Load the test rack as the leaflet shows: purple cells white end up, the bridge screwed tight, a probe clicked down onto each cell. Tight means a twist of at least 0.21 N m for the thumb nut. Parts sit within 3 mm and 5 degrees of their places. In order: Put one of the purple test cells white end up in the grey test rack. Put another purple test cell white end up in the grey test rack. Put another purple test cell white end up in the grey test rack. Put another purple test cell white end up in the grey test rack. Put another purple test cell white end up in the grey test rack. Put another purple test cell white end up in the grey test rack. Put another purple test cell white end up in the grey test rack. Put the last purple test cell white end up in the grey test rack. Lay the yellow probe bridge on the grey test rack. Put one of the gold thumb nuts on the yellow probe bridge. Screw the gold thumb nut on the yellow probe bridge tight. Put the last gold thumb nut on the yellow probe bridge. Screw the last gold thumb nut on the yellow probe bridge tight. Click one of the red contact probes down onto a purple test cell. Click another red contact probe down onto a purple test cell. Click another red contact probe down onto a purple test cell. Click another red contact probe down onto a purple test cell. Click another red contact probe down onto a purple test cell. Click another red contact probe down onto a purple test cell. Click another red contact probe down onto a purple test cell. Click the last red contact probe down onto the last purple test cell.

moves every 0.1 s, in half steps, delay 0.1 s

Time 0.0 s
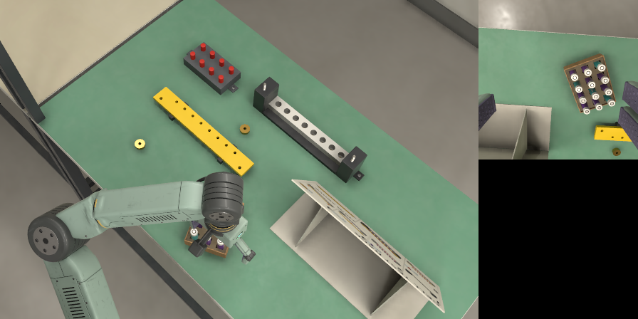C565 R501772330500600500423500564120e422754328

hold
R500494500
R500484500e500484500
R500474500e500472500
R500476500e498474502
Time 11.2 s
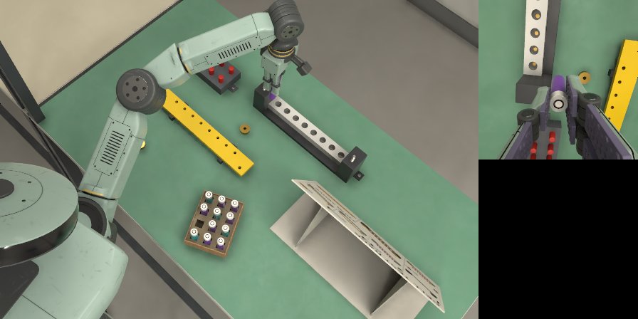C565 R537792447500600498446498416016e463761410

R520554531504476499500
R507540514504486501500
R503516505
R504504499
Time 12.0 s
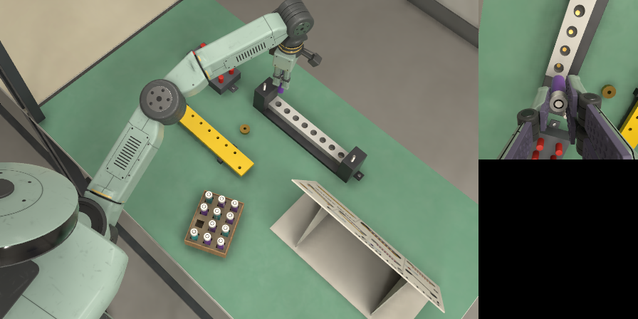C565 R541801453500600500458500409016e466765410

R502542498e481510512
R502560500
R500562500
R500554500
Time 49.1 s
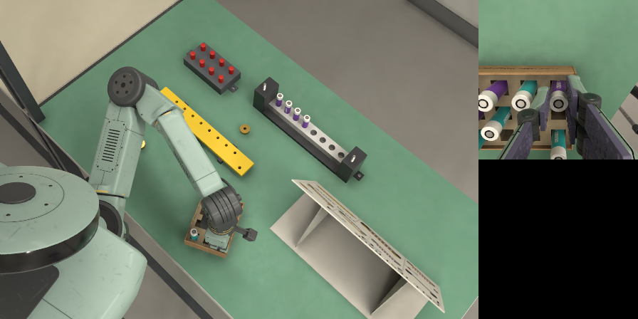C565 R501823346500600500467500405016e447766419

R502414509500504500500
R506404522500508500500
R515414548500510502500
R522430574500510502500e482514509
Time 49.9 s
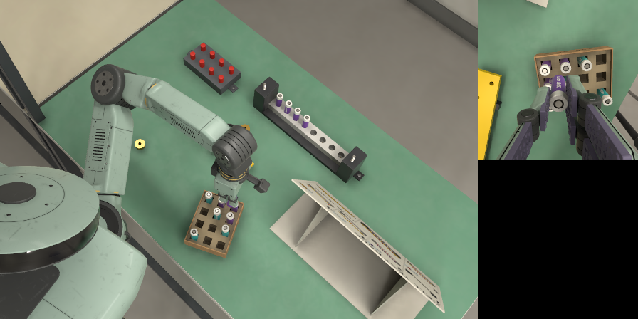C565 R508798372499600499455499411016e437765420

R546514603502510498500e482498500
R553514601502512498500
R562514594502512498500
R571516590502512498500e535504499
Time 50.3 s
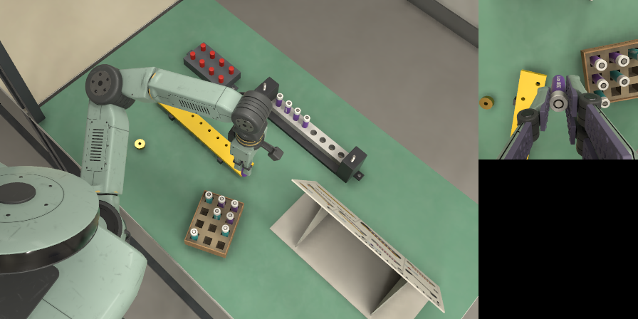C565 R519801394500600499448499415016e437767420

R577514583502510498500e543484490
R582512576502510498500e557492489
R590514569502512498500e574506489
R595516564502512498500
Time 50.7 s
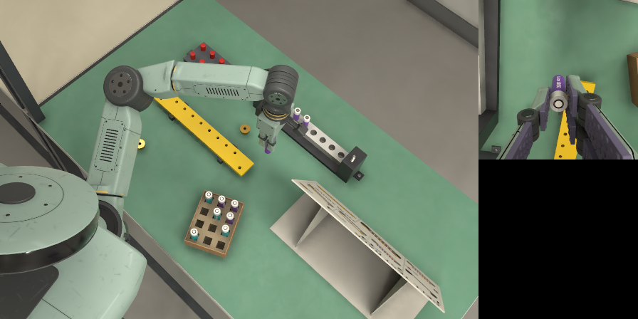C565 R536803410499600499441499419016e450766418

R597514563502510498500
R598516561502510498500
R594520558503512496500
R587526555503512496500
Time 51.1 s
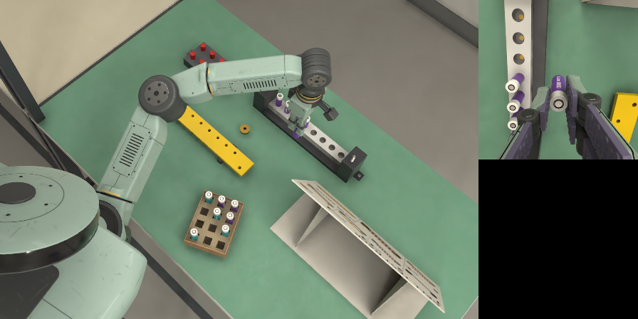C565 R556806423499600498435498424016e470769412

R565540540504508499500
R538550522504506499500
R516536511
R507514506
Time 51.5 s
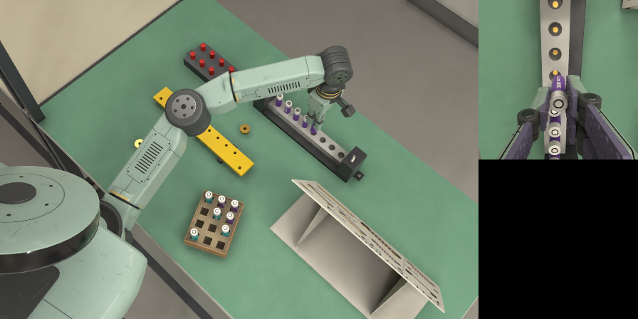C565 R566815429500600500431500428016e480774408

hold
R500502500
hold
hold
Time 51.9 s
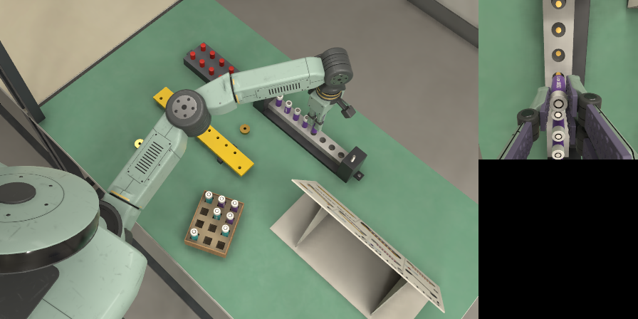C565 R566815430500600500431500428016e480774408

R500510500
R502522500
R502526500
R500522500
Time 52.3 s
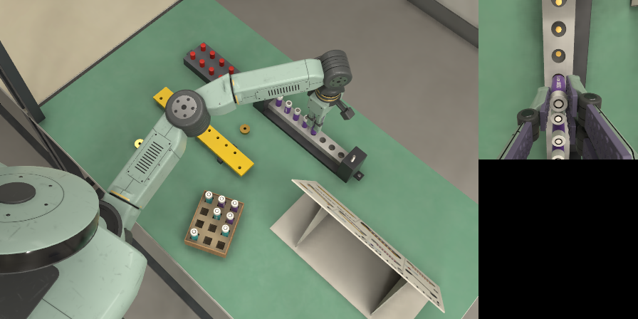C565 R566819430500600500431500428016e480776409

R500522500
R500524500
R500518500
hold
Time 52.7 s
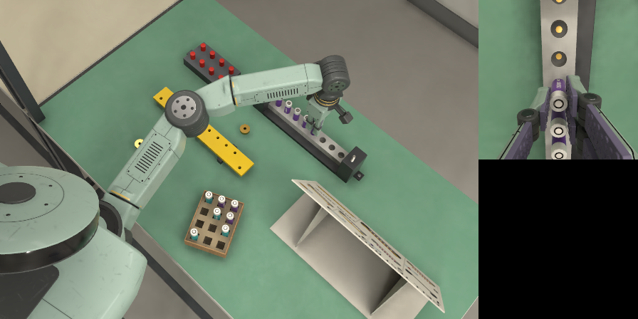C565 R566823430500600500431500428016e479778410

hold
R500502500500500500510
R500502500500500500509
hold
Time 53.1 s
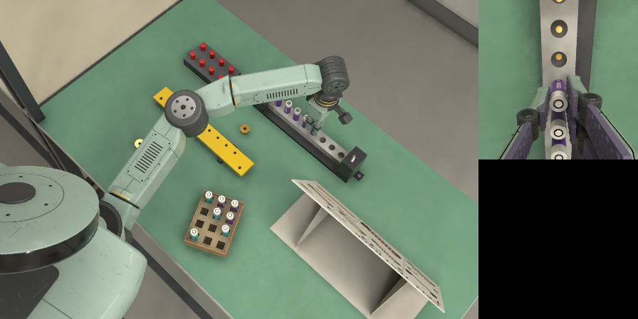C565 R566823430500600500431500428022e479778410

hold
hold
hold
R500474500
R500448500
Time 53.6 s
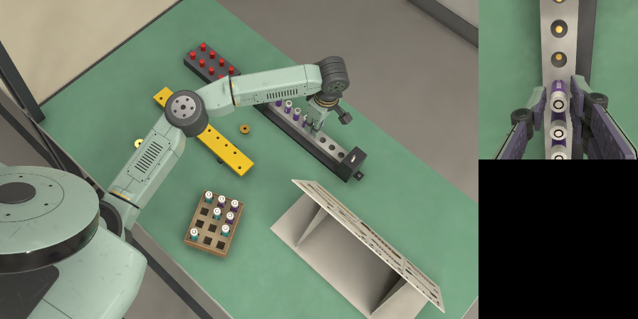C565 R566821430500600500431500428025e479777410

R500428500
R500418500
R500428500
R500446498
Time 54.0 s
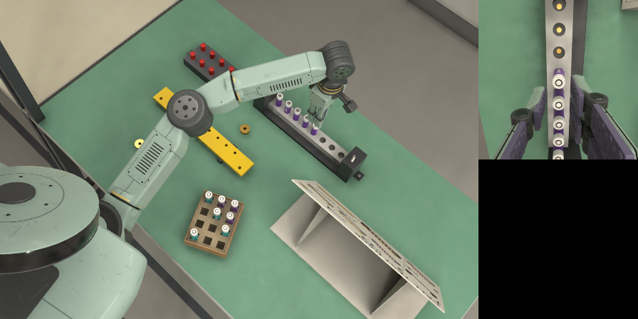C565 R566805430500600500431500428025e482769405

R500472500
hold
R500500500
hold
hold
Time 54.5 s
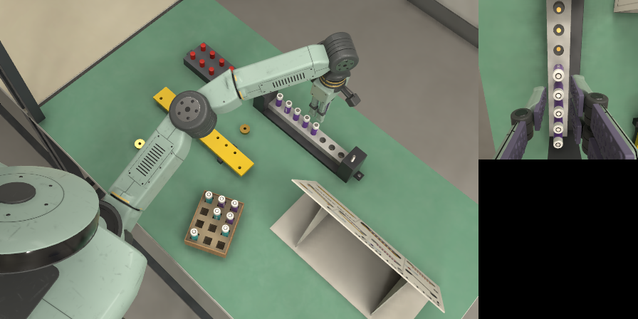C565 R566802430500600500431500428026e484767403

B499494500
B499485500
B498476500
B498471500
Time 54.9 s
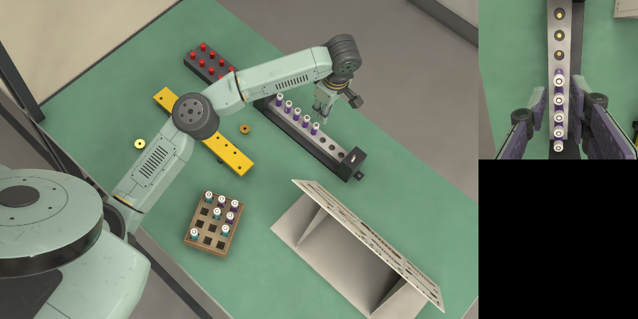C565 R570802426500600500431500428025e488767400

B498471500
R500500500 B499477500
B499487500
hold
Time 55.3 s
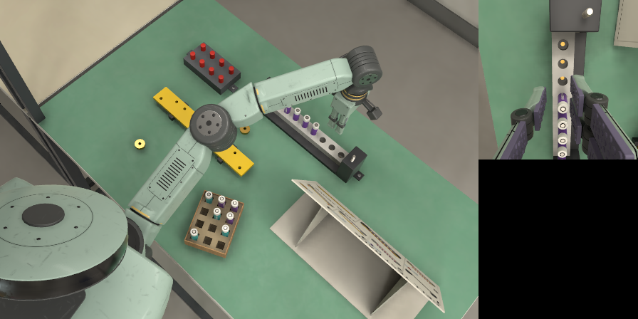C565 R579802420500600500431500428025e496767394

hold
hold
hold
hold
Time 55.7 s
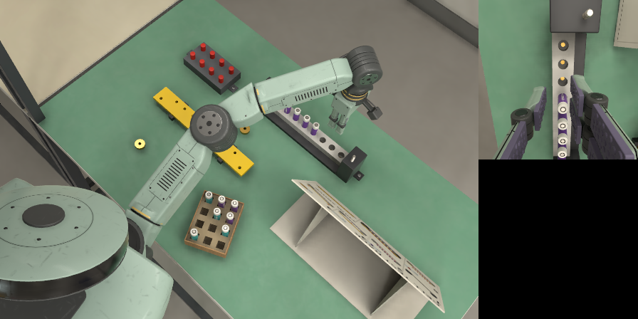C565 R578802421500600500431500428026e496767395

hold
hold
R472502488500496500500
R440502475500492500500
R412500470500488500500
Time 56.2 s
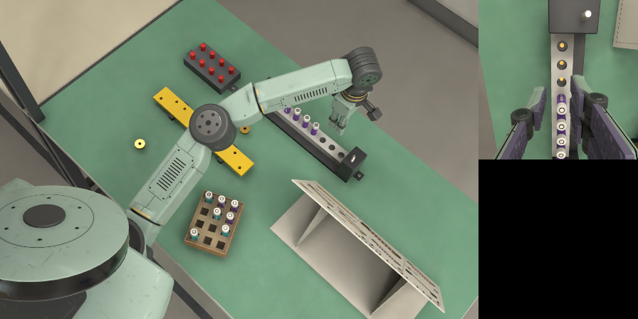C565 R575802419500600501432500426025e487767400

R402502461498486500500
R396504458498486502500
R398502459498486502500
R401502457498486502500
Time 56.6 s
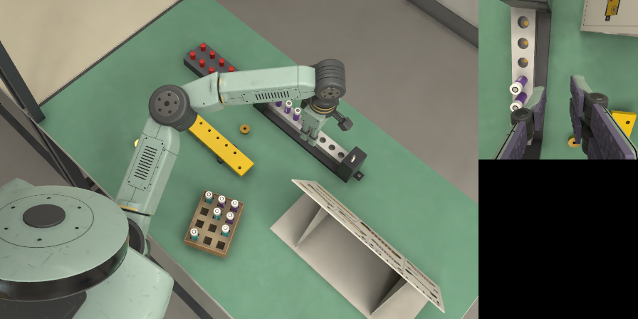C565 R554803410501600501440501420025e464766409

R399502453498486502500
R400504449498486502500
R405504448498486502500
R406502442497486504500
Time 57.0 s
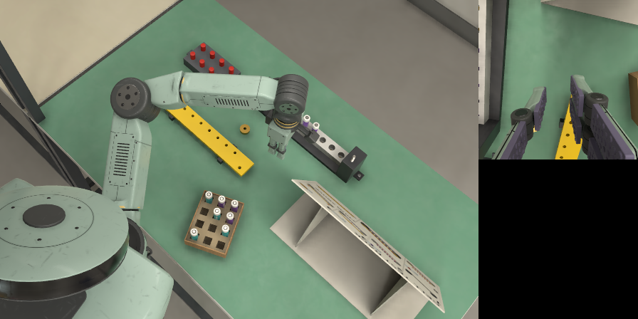C565 R533804400501600501448502414025e443765411

R409502438497486504500
R412504433498484502500
R414506431498484502500
R420518433498486502500
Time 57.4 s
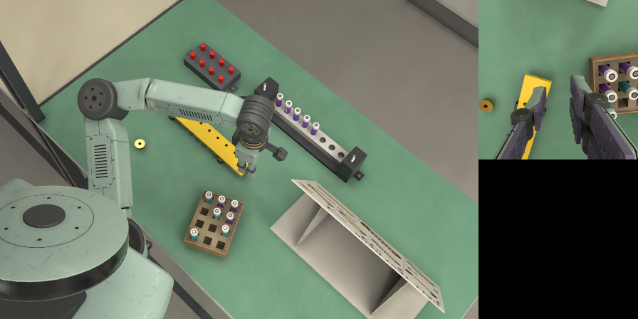C565 R514804386501600501458501409025e427764409

R427534436498486502500
R450548455498488502500
R474554476498492502500
R491538492
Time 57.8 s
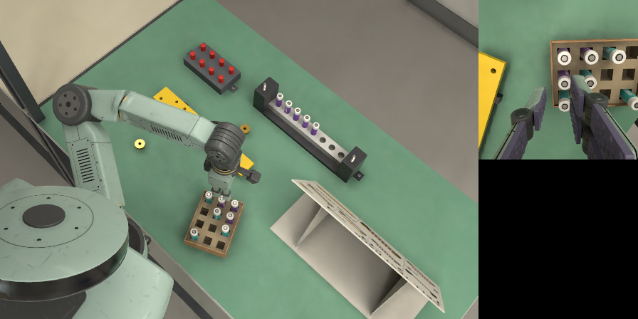C565 R501812375501600501467501406025e417766407

R498514498500498502500
hold
R500500500
hold
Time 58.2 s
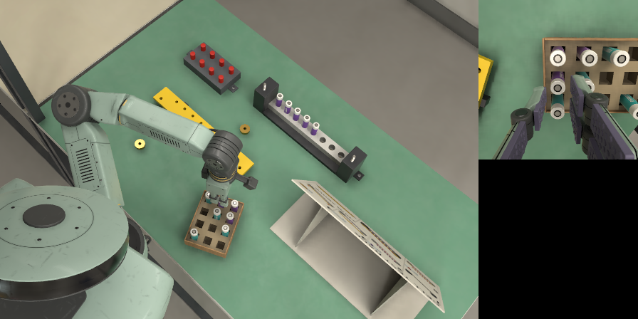C565 R501816374500600500468500405025e418767407

hold
R500520502
R500540502
R500546500
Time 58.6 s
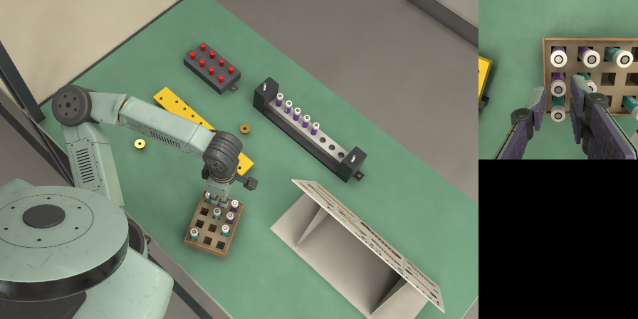C565 R501820374500600500468500405025e417768408

R502536500
R500522500
hold
R500500500
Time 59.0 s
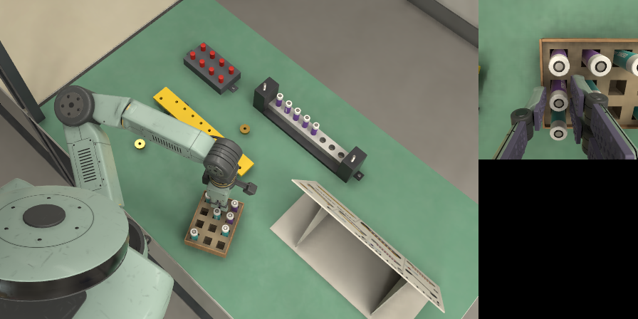C565 R501825374500600500468500405025e417771408

hold
R500500500500500500487
hold
hold
hold
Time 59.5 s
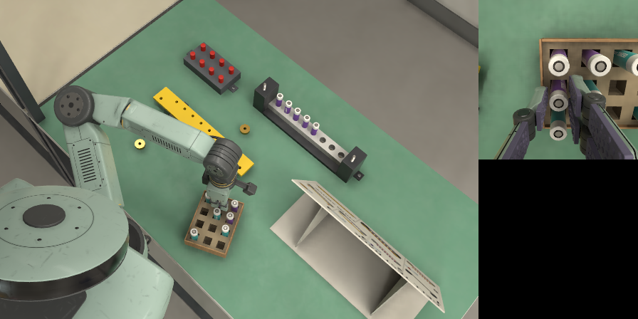C565 R501825374500600500468500405017e417771408

hold
hold
R500500500500500500494
hold
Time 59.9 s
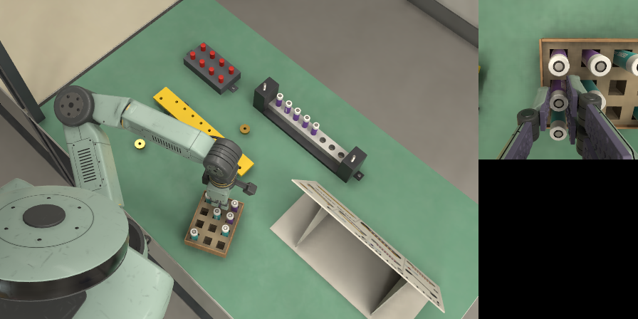C565 R501825374500600500468500405016e417771408

hold
R500470500
R502436502
R507414507500506500500
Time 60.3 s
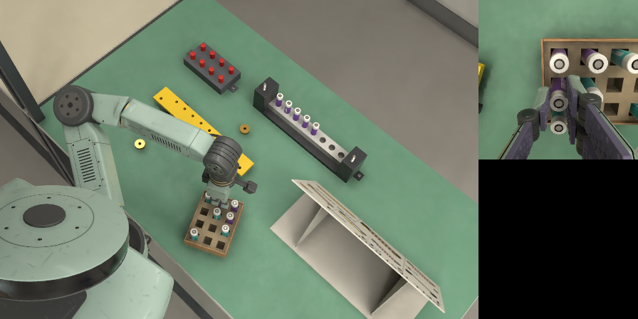C565 R501818375500600500468500405016e417768407

R517408518500510500500
R539422541500512500500
R560450563500514502500
R573478574500514502500
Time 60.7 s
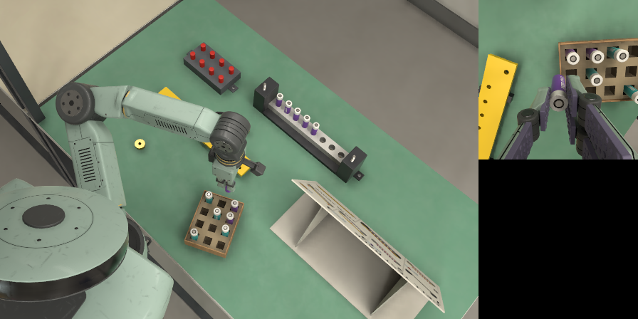C565 R508803383500600500460500408016e424763408

R582496578500514500500
R585504575502514498500
R589506573502514498500
R594506568502514498500
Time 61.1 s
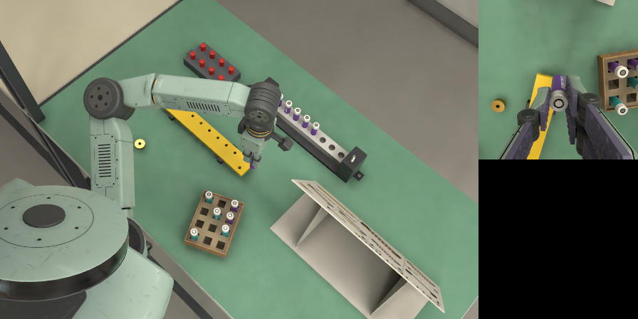C565 R526802399499600499450498413016e440765411

R595506562502514498500
R597506555503514496500
R601506553503514496500
R604506550502514498500
